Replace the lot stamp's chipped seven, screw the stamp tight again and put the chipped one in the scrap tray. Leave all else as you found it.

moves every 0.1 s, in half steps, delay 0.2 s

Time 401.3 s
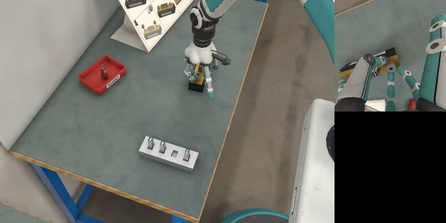C552 R526712457500600501400500503033t500475647i612464630m516519648r488521648l387463629e556568401

R502496498500456500500r500499500
R500494498500418500500
R500494498500400500500
R500496498500396500500
R502500498500396500500
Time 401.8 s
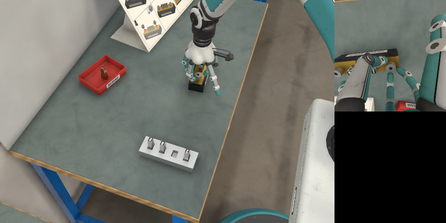C552 R526711457500600500404500471034t500475646i612464630m515520647r486520647l387463629e556568401

R502502498500404500500
R502500500500442500500
R502498500500480500500
Rt500498501
hold
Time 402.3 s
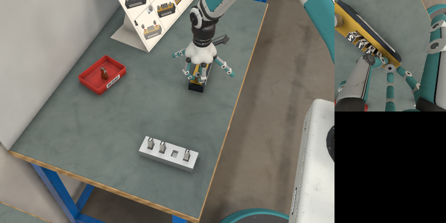C552 R526711457500600500458500409032t500477646i612464630m515520647r486520647l387463629e556568401

Rm494492500r506492500
Rt500511501
Rt500514501m494492500r506492500
Rt500513500m494492499r506492499
Rm494492499r505492499
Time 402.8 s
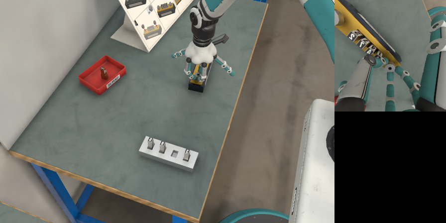C552 R526711457500600500460500409022t500481647i612464630m511515648r489516648l387463629e556568401

Rm494492499r505491499
Rr504491499
Rm492490497r505488497
hold
Rr506489495
